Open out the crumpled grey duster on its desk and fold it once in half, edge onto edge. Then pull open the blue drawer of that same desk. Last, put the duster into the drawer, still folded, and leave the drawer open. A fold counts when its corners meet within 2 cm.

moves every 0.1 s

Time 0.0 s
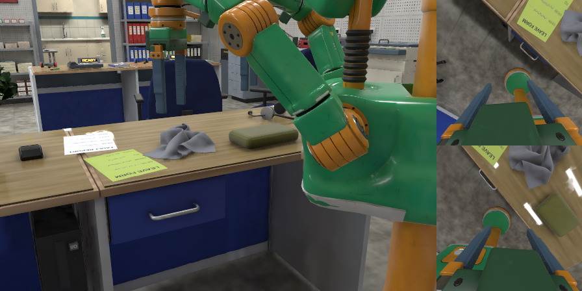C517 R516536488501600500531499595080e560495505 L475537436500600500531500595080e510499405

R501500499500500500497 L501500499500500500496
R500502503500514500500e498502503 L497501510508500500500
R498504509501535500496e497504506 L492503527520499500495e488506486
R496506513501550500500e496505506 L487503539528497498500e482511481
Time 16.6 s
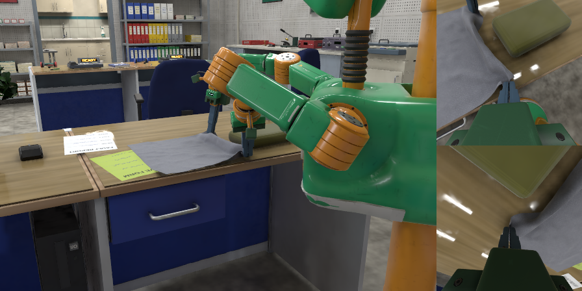C517 R491582556483598511453502412002e547526524 L519582501506586550599488509002e503518422

R508499507 L510499502
L504499500
hold
hold
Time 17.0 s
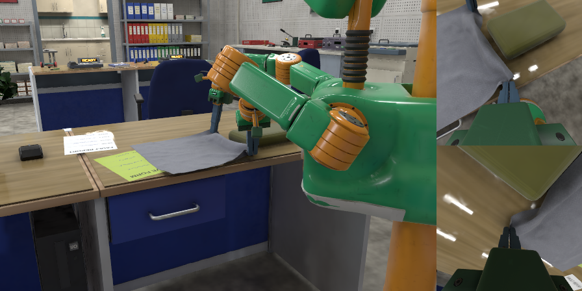C517 R493582558483598512453503412002e547527524 L522582502506586551599488509002e505518423

hold
R501499499500500500512 L501500499500500500512
hold
hold
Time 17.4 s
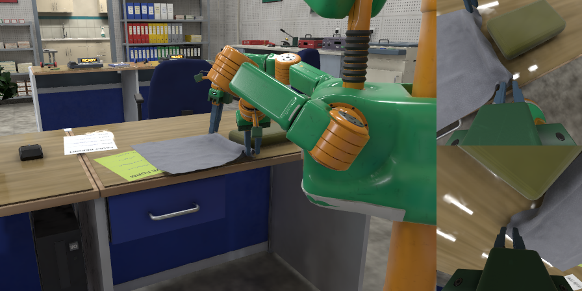C517 R493582558484598512453502412014e547527524 L522582502506586551599488509014e505518423

hold
R501500498500500501514 L500500498501500500514
hold
R502499499500500500500 L501500499
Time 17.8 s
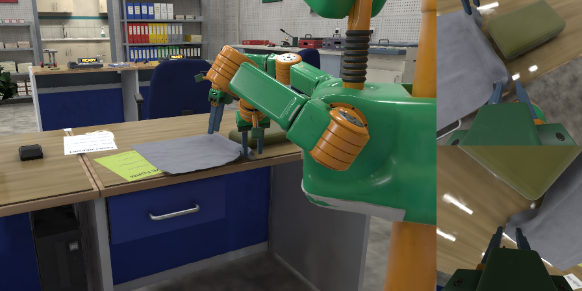C517 R493582558483598511453502412028e547527525 L522582502506586551599488509028e504518422

hold
R501500498
hold
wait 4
L501499498
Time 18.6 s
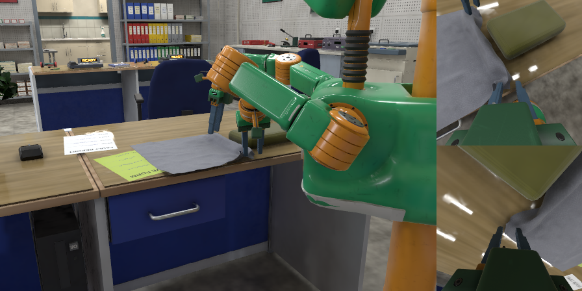C517 R493582558483598511453502412028e547527524 L522582502506586551599488509028e504518423

hold
hold
hold
R501481497502501502500 L499482495502497499500
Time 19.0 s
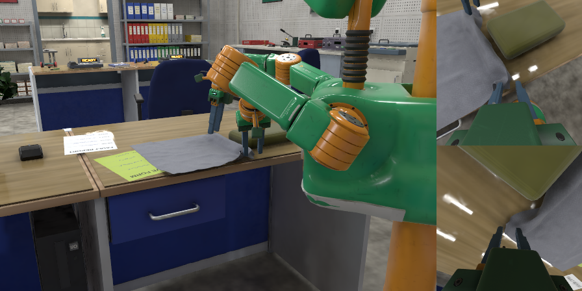C517 R493582558483598512453502412028e547527524 L522582501506586551599488509028e504518422

R499465494503503504500 L496466491503494498500
R487466486505503507500 L485466484501493499500
R473479481506503510500 L472479481498492500500e495491483
R459490477507502512500 L459490478495491501500e493496484
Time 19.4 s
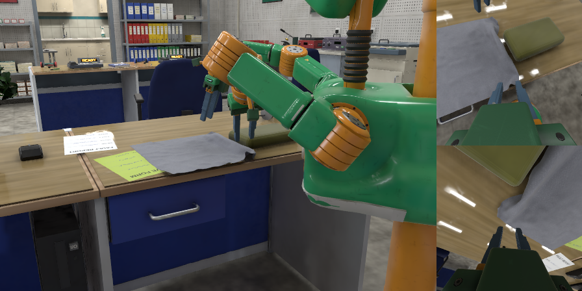C517 R485570553472594520448503414028e550521524 L513570495501585552597487520028e503512415

R451496474507502513500 L452496476493491502500e492501486
R447498472507502514500 L448498474492491503500e492503488
R447498471507502514500 L448498474492491503500e494503491
R448498471507502515500 L449498474493491503500
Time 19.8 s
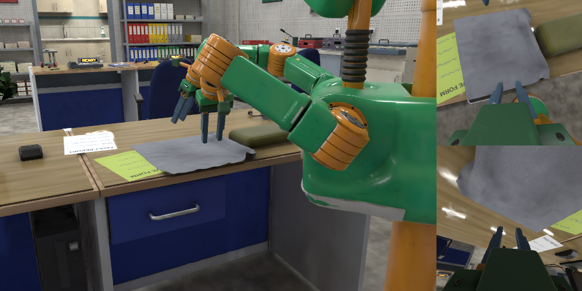C517 R463569542457585531445503416028e541520519 L492568486493590542594492533028e499513409

R448498471508502515500 L449499474492491503500
R447498472508502515500 L448498474492490503500
R450498474507501514500 L452498475493491503500
R468499481504500510500 L469499483495494503500
